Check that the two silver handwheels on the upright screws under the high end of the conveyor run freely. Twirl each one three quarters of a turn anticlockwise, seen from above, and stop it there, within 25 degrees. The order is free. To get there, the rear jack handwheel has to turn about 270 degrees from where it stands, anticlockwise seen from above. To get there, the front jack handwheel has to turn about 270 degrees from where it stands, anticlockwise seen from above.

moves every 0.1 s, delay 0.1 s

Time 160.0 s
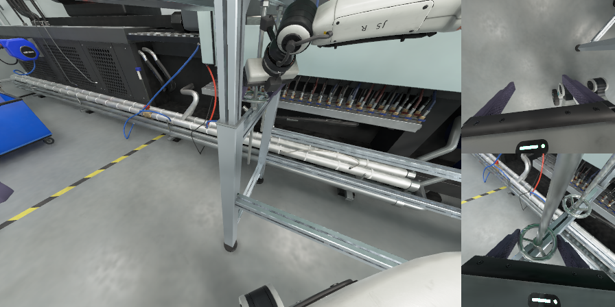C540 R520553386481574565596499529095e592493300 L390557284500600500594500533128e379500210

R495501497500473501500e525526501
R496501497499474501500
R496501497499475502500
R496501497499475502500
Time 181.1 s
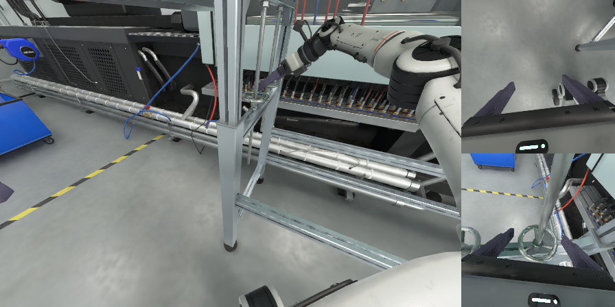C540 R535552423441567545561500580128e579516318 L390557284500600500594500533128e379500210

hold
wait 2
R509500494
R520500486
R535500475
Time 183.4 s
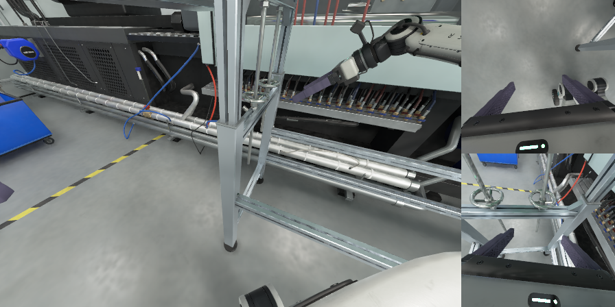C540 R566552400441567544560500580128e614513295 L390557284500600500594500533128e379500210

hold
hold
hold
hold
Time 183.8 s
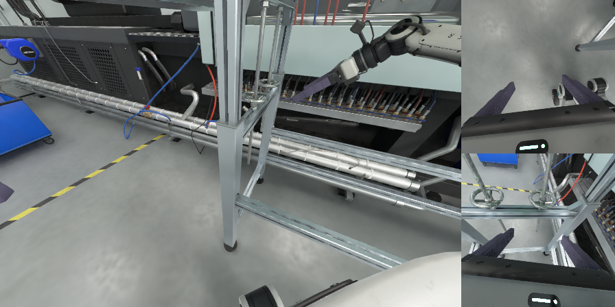C540 R566552400441567544560500580128e614513295 L390557284500600500594500533128e379500210

done
